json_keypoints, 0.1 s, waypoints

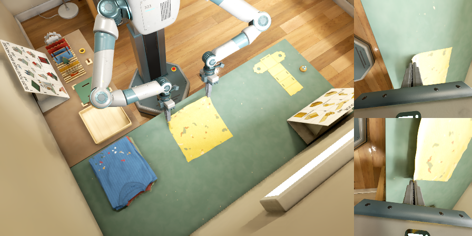R 555 -179 72, 41 -14 -90, 91 12 39, 2. L 533 123 76, 40 -14 -90, 91 10 39, 2. Base. Camera 1029 -387 1452, -31 18 -94, 48 88 1
{"right": {"points": [506.5, -162.4, 180.5, 545.3, -179.9, 67.8, 565.3, -177.3, 76.3]}, "left": {"points": [484.6, 140.5, 184.7, 542.8, 124.4, 80.5, 523.0, 122.2, 72.0]}, "base": [0.0, 0.0, 0.000]}

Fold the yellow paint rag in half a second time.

{"right": {"points": [475.9, -165.2, 152.4, 516.1, -182.7, 40.1, 538.0, -179.5, 50.0]}, "left": {"points": [456.6, 138.1, 158.0, 514.1, 121.9, 53.4, 495.8, 119.8, 45.6]}, "base": [-0.2, 0.0, 0.000]}
